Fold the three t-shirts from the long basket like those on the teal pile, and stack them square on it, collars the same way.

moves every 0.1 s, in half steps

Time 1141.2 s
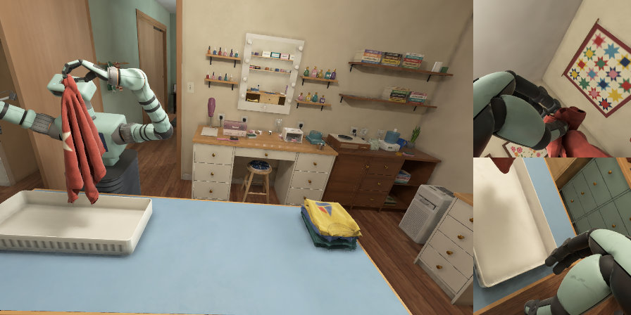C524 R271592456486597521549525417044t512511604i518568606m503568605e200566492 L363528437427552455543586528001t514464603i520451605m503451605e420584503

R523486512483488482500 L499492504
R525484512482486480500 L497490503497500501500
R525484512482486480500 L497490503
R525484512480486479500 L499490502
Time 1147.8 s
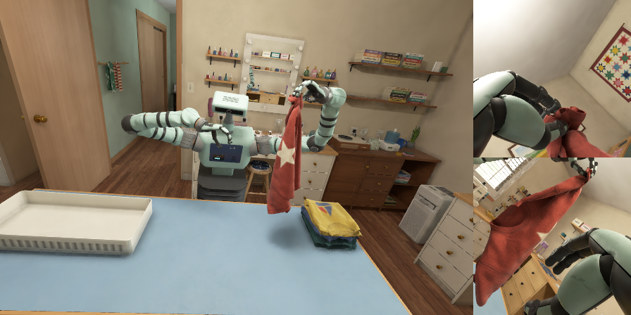C524 R495582467555577468568437463044t512511604i518568606m503568605e384579497 L558522441426549453541587526001t514464603i520451605m503451605e611581506

B500506500
hold
hold
hold
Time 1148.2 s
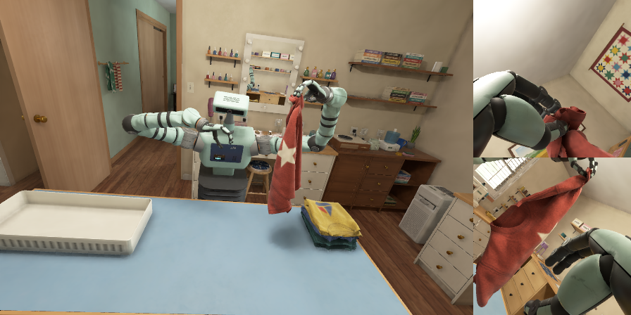C524 R496582467555577468568436463044t512511604i518568606m503568605e386579497 L558522442426549453541587526001t514464603i520451605m503451605e612581507

hold
hold
hold
hold
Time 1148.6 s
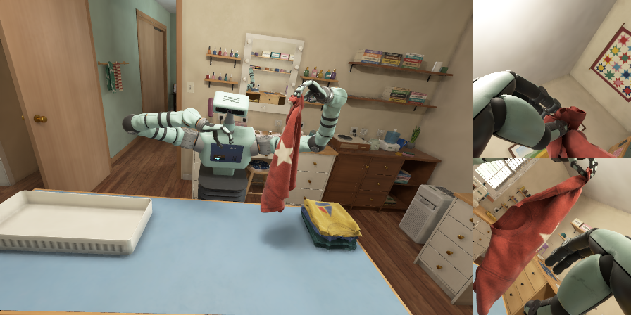C524 R496582467555577468568437463044t512511604i518568606m503568605e386579497 L558522442426549453541587526001t514464603i520451605m503451605e612581507

hold
hold
hold
hold
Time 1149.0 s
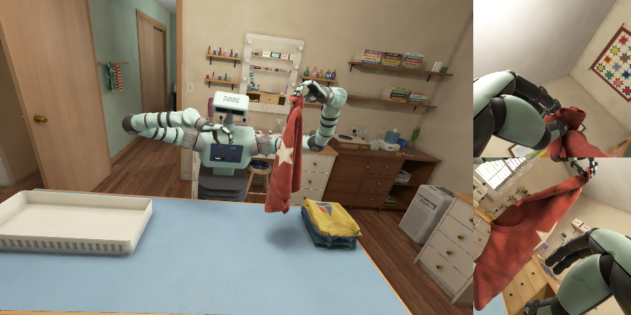C524 R496582467555577468568436463044t512511604i518568606m503568605e386579497 L558522442426549453541587526001t514464603i520451605m503451605e612581507

hold
hold
hold
hold
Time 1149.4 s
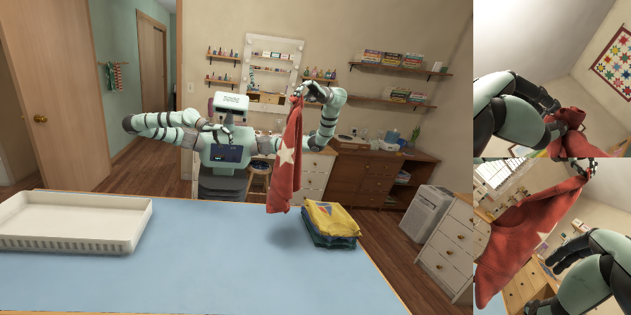C524 R496582467555577468568436463044t512511604i518568606m503568605e386579497 L558522442426549453541587526001t514464603i520451605m503451605e612581507

hold
hold
hold
hold
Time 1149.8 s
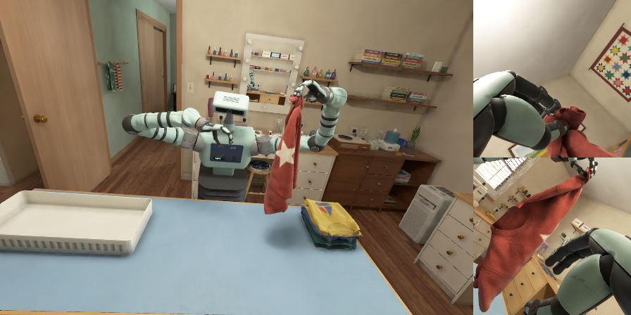C524 R496582467555577468568436463044t512511604i518568606m503568605e386579497 L558522442426549453541587526001t514464603i520451605m503451605e612581507

hold
hold
hold
hold
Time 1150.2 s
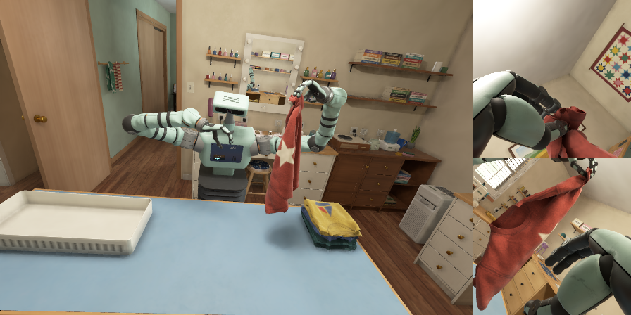C524 R496582467555577468568436463044t512511604i518568606m503568605e386579497 L558522442426549453541587526001t514464603i520451605m503451605e612581507

hold
hold
hold
hold
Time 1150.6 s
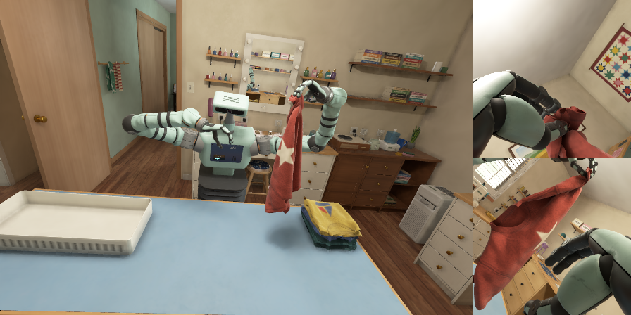C524 R496582467555577468568436463044t512511604i518568606m503568605e386579497 L558522442426549453541587526001t514464603i520451605m503451605e612581507

hold
hold
hold
hold
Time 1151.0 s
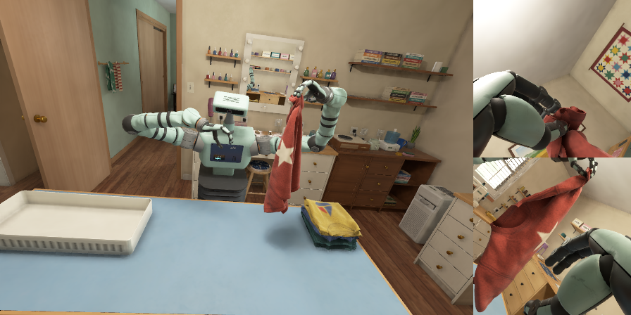C524 R496582467555577468568436463044t512511604i518568606m503568605e386579497 L558522442426549453541587526001t514464603i520451605m503451605e612581507

hold
hold
hold
hold
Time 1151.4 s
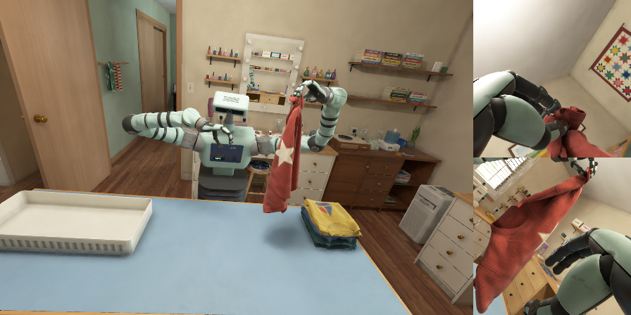C524 R496582467555577468568436463044t512511604i518568606m503568605e386579497 L558522442426549453541587526001t514464603i520451605m503451605e612581507

hold
hold
hold
hold
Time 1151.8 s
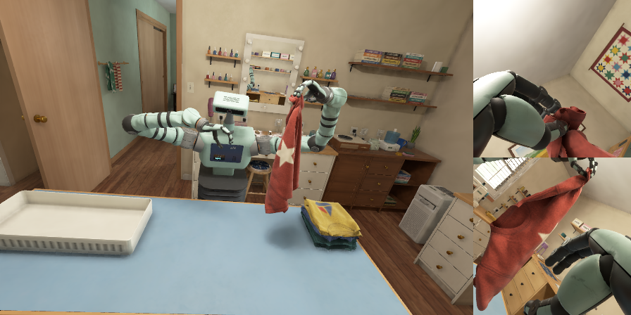C524 R496582467555577468568436463044t512511604i518568606m503568605e386579497 L558522442426549453541587526001t514464603i520451605m503451605e612581507

hold
hold
hold
hold
R473500504503500503500 L509512510501500498500
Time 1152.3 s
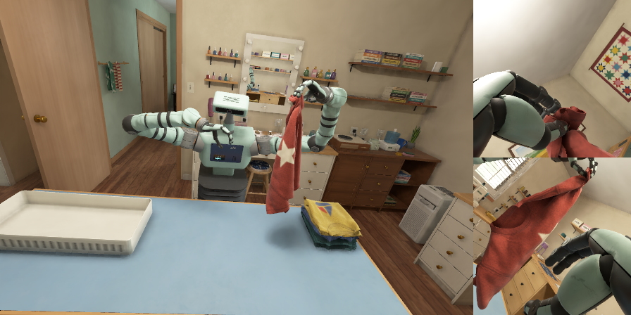C524 R496582467555577468568436463044t512511604i518568606m503568605e386579497 L558522442426549453541587526001t514464603i520451605m503451605e612581507

R448504505503500508500 L521528517502500494500
R440504504504500510500 L523532522505500493500e518528509
R440504504504500510500 L524532521505500493500
R441506502504500510500 L525534519505502493500e516528509
